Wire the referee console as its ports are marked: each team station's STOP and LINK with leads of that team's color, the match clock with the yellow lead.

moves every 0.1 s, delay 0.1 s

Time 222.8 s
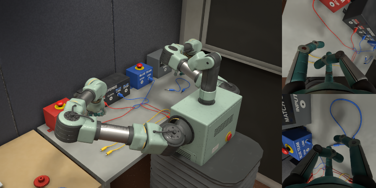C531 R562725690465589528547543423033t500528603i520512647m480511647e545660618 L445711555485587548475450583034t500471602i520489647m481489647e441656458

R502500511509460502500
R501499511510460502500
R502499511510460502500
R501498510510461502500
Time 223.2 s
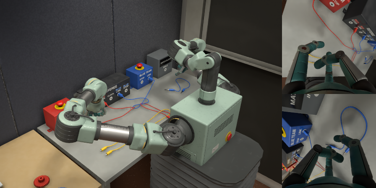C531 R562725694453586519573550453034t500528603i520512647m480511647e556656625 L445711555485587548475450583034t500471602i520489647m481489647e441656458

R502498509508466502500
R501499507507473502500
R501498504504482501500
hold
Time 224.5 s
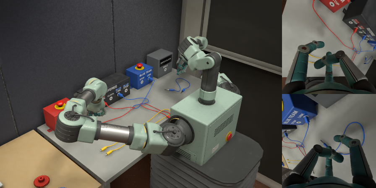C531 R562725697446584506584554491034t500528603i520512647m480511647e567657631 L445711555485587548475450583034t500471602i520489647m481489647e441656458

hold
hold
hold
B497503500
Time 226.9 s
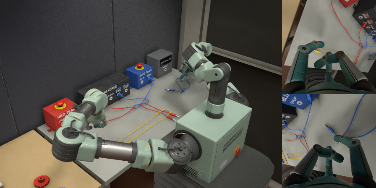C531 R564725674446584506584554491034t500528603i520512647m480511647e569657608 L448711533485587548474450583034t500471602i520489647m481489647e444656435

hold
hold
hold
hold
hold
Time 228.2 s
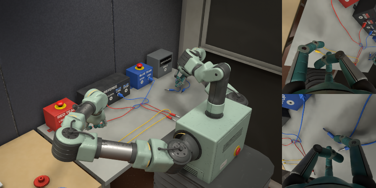C531 R556738675450586507585551489034t500528603i520512647m480511647e563667608 L448711533485587548474450583034t500471602i520489647m481489647e444656435

R488523501
R491519500
R494514500
R496510500
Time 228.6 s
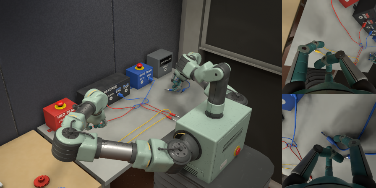C531 R553745676451587507586550488034t500528603i520512647m480511647e562673608 L448711533485587548474450583034t500471602i520489647m481489647e444656435

hold
hold
hold
hold
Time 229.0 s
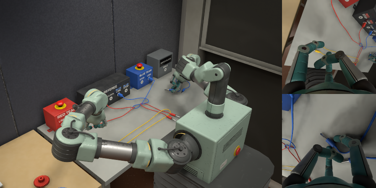C531 R552747676451587507586550488033t500528603i520512647m480511647e562674608 L448711533485587548474450583034t500471602i520489647m481489647e444656435

hold
hold
hold
hold
R500498498
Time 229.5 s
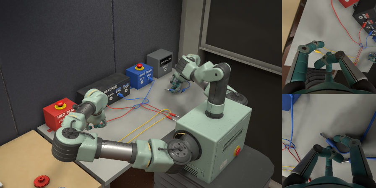C531 R552747676451587507586550488033t500528603i520511647m480511647e562674608 L448711533485587548474450583034t500471602i520489647m481489647e444656435

hold
hold
hold
hold
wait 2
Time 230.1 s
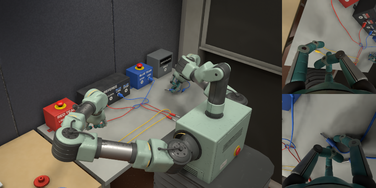C531 R552747676451587507586550488033t500528603i520512647m480511647e561674608 L448711533485587548474450583034t500471602i520489647m481489647e444656435

hold
hold
hold
hold
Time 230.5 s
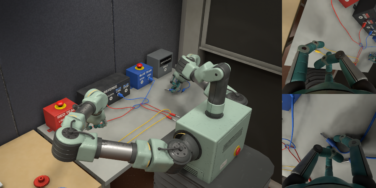C531 R552747676451587507586550488033t500528603i520512647m480511647e561674608 L448711533485587548474450583034t500471602i520489647m481489647e444656435

Ri493496500m507496500
Ri492496501m508496501
Ri492496501m508496501
Ri491495500m509495500
Ri492495499m508495499
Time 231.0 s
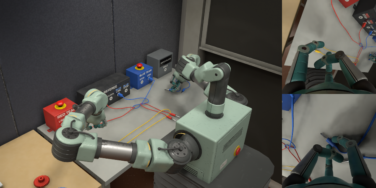C531 R552747676451587507586550488023t500528603i514508648m486508648e561674608 L448711533485587548474450583034t500471602i520489647m481489647e444656435

Ri489493497m511494498
Ri486494495m513495496
Ri486495494m517496493
Rm520498491
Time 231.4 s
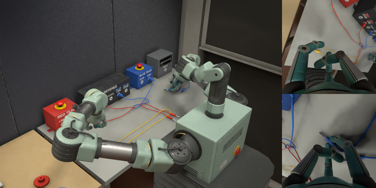C531 R552747676451587507586550488019t500528603i512503649m488503650e561674608 L448711533485587548474450583034t500471602i520489647m481489647e444656435

Rm520501491
Rt500500499m519504492
hold
hold
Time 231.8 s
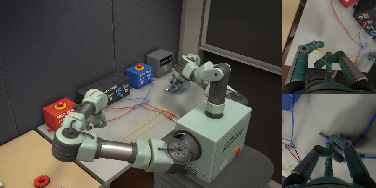C531 R552747676451587507586550488018t500528602i514501649m492506649e561674608 L448711533485587548474450583034t500471602i520489647m481489647e444656435

Ri492503497m503495496
Ri487506495m502490495
Rt500500501i488508496
Ri490508497m505493496
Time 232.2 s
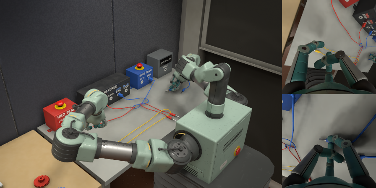C531 R552747676451587507586550488016t500528602i510498647m492506647e562674608 L448711533485587548474450583034t500471602i520489647m481489647e444656435

Rm507496496
Rt500500498m507496495
Ri491506497
hold
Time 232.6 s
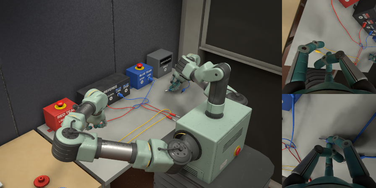C531 R552747676451587507586550488016t500528602i510499646m491506647e561674608 L448711533485587548474450583034t500471602i520489647m481489647e444656435

hold
hold
Rt500500501i489501494m509495495
Ri485502492m515491489
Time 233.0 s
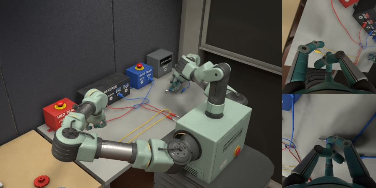C531 R552747676451587507586550488016t500528601i509498646m491506646e561674608 L448711533485587548474450583034t500471602i520489647m481489647e444656435

Rt500500502
Ri487504495
Ri491504497
Rt500500498
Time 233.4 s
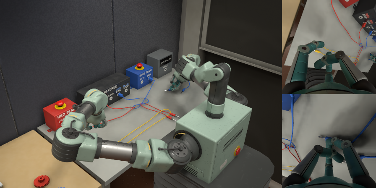C531 R552747676451587507586550488010t500528603i503496641m495503643e561674608 L448711533485587548474450583034t500471602i520489647m481489647e444656435

hold
Rt500500498
hold
hold
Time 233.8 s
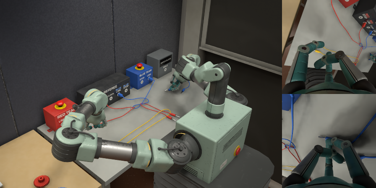C531 R552747676451587507586550488010t500528600i503496641m495503643e561674608 L448711533485587548474450583034t500471602i520489647m481489647e444656435

Rt500500501i507511502m490506502
Ri508510503m489506503
Rt500500502i509510504m488506503
Ri513511506m491505502
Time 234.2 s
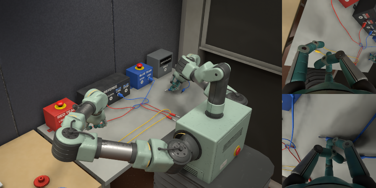C531 R552746676451587507586550488016t500528601i505502641m487507645e561673607 L448711532485587548474450583034t500471602i520489647m481489647e444656435

Ri514513507m495503501
Rt500500498i514515507
Ri514516507
Ri513518506
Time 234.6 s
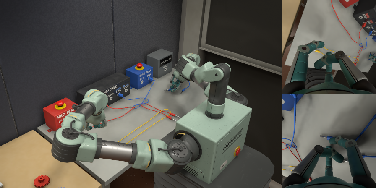C531 R551746676450586507586550488025t500528601i511505643m481511646e561673607 L448711532485587548474450583034t500471602i520489647m481489647e444656435

Ri513518506
Ri513518506
Rt500500501
Rt500500502i514515506
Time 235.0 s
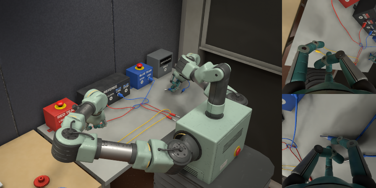C531 R551745676450586508586550489027t500528600i511508643m481511646e561673607 L448711532485587548474450583034t500471602i520489647m481489647e444656435

Ri515514506
Ri516512506
R503504500i517511506
R504499499i518509506
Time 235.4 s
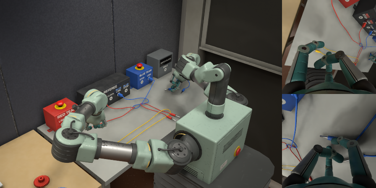C531 R551745676450587508586550488027t500528602i512508643m481511646e561673607 L448711532485587548474450583034t500471602i520489647m481489647e444656435

R506491497i518509506
R507478495i512505502
R508465492500499500500i497498499
R507462491500491501500i492495498
